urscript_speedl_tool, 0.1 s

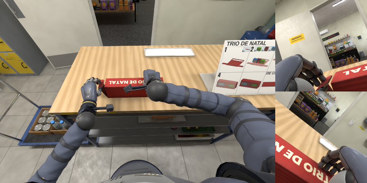R 46 455 406, -1 94 35, -2 -35 94, 55, tips 15 12 124, 21 81 125, 4 82 125, -13 81 122, -27 84 109. L -201 470 400, 9 63 77, 30 72 -62, 5, tips 18 -44 118, 20 -65 124, 4 -64 122, -12 -69 122, -27 -72 109. Base. Head -5 52. Camera 1457, 0 79 61, 100 0 0

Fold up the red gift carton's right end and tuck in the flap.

speedl(in_tool([0.000, 0.000, 0.000, 0.00, 0.00, 0.00]), a=5) # right
rq_move(113) # right
set_thumb([0.000, 0.000, 0.000]) # right
set_index([0.000, 0.000, 0.000]) # right
set_middle([0.000, 0.000, 0.000]) # right
set_ring([0.000, 0.000, 0.000]) # right
set_little([0.000, 0.000, 0.000]) # right
speedl(in_tool([0.003, 0.012, -0.026, -0.74, -0.43, 0.35]), a=5) # left
rq_move(192) # left
set_thumb([-0.009, 0.186, 0.046]) # left
set_index([0.003, -0.107, 0.021]) # left
set_middle([0.000, -0.067, 0.019]) # left
set_ring([0.000, -0.053, 0.000]) # left
set_little([0.000, -0.043, 0.000]) # left
set_base([0.000, 0.000, 0.00])
set_head([0.00, 0.00])
